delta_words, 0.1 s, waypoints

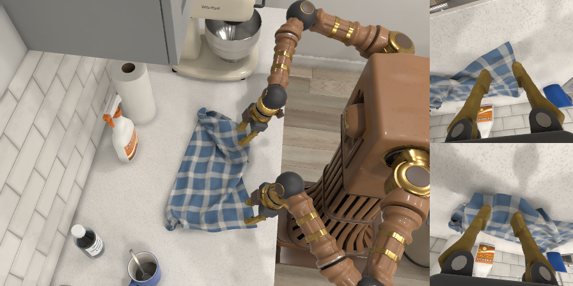R 98 1073 673, -38 93 -3, 9 0 -100, 41. L 110 1058 399, -38 93 3, -8 0 -100, 42. Camera 1118, 0 86 51, 100 0 0

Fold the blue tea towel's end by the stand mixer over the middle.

R left 3 down 13 away 1 ccw 1 L left 3 down 16 ccw 6
